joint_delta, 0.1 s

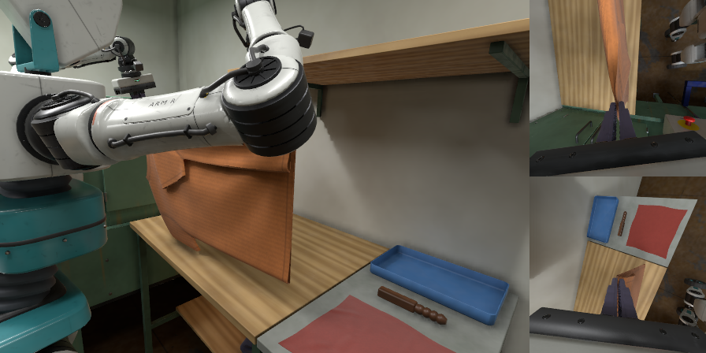R joints 114 76 -72 116 -85 104 -49, 424 -370 1213, 46 -1 -89, -89 2 -47, 4. L joints 146 51 -115 105 -64 91 -41, 440 254 1215, 27 -1 -96, -96 1 -27, 7. Torso joints 400. Base. Camera -116 -722 1257, 78 60 -21, 61 -79 3

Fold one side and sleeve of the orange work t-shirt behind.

R524512526518518523509499 L529507518512513526513501
